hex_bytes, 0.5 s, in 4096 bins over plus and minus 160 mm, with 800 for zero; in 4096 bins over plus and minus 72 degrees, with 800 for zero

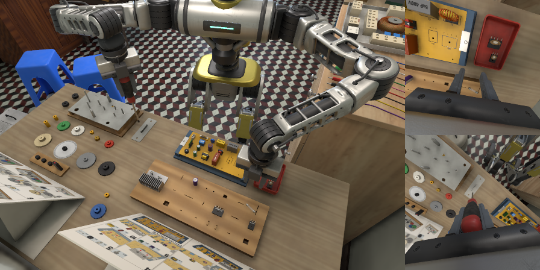R -242 485 584, 0 100 0, 91 0 40, 29. L 135 633 346, 0 100 0, 90 0 -44, 35. Base. Camera 673, -2 77 64, 100 2 0

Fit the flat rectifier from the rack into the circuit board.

800800800800800800FF14F56507E2800800800AEC800800800
